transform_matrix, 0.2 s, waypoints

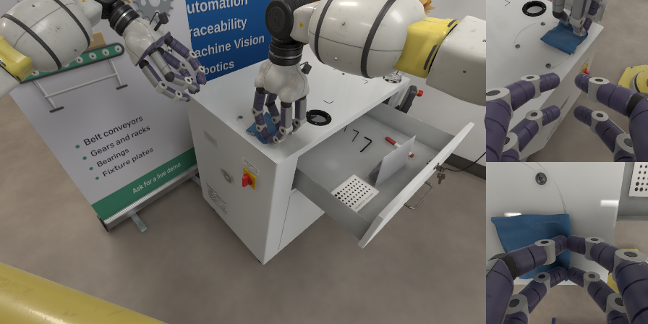R 799 105 885, 0 0 -100, -54 -84 0, 0, tips 29 -9 233, 29 10 233, -29 12 236, -29 -13 236. L 828 399 981, 0 -71 -70, -100 -1 0, 22, tips 30 24 234, 29 -24 235, -29 -24 235, -29 24 235. Camera 149 23 1401, 67 20 -71, 29 -96 0
right matrix: 0.842 -0.539 0.004 0.799 -0.539 -0.842 -0.002 0.105 0.005 0.000 -1.000 0.885; gripper: 0.000; thumb: 0.029 -0.009 0.233; index: 0.029 0.010 0.233; middle: -0.029 0.012 0.236; ring: -0.029 -0.013 0.236
left matrix: 0.005 -1.000 0.004 0.828 -0.705 -0.007 -0.709 0.399 0.709 0.000 -0.705 0.981; gripper: 0.022; thumb: 0.030 0.024 0.234; index: 0.029 -0.024 0.235; middle: -0.029 -0.024 0.235; ring: -0.029 0.024 0.235

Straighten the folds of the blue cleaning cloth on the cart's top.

right matrix: 0.834 -0.552 0.001 0.809 -0.552 -0.834 0.000 0.108 0.001 0.000 -1.000 0.905; thumb: 0.029 0.006 0.226; index: 0.029 -0.013 0.221; middle: -0.029 -0.019 0.220; ring: -0.029 0.019 0.220
left matrix: 0.005 -1.000 0.004 0.828 -0.705 -0.006 -0.709 0.399 0.709 0.000 -0.705 0.980; index: 0.029 -0.024 0.234
